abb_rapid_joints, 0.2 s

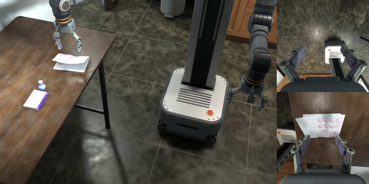R joints 23 50 62 45 -94 -27, 471 -578 83, 0 0 -100, 10 -100 0, 80. L joints 22 0 81 0 -103 0, 532 216 22, 0 0 -100, 0 -100 0, 106. Torso joints 702. Camera 1421 52 939, -66 -21 -72, -30 95 0
T_ROB_R: MoveAbsJ [23.4,49.7,62.3,44.7,-94.3,-26.6], vmax, fine, tool0;
T_ROB_R: g_MoveTo 80.1;
T_ROB_L: MoveAbsJ [21.9,0.0,80.8,0.0,-102.6,0.0], vmax, fine, tool0;
T_ROB_L: g_MoveTo 106.0;
Set_torso [702.3];

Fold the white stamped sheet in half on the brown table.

T_ROB_R: MoveAbsJ [18.1,50.6,63.4,47.4,-90.5,-28.0], vmax, fine, tool0;
